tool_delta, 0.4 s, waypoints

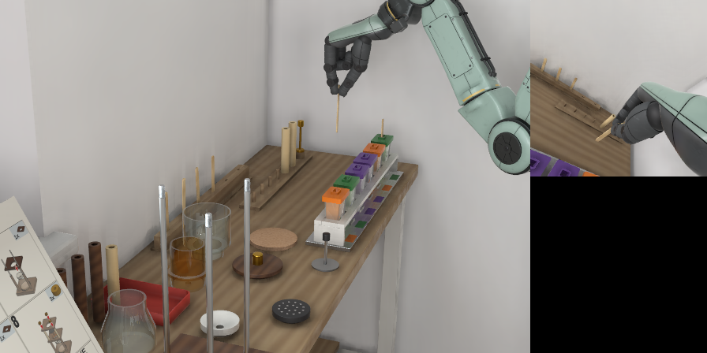R 155 457 1720, -14 99 9, -89 -16 43, 0, tips 19 49 148, 22 64 150, 8 54 76, -14 52 68. Base. Camera 681, 0 35 94, 100 -1 0

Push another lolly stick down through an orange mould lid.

R467450498501500500501t502514495i502486495m500499501r500499500 B500500500
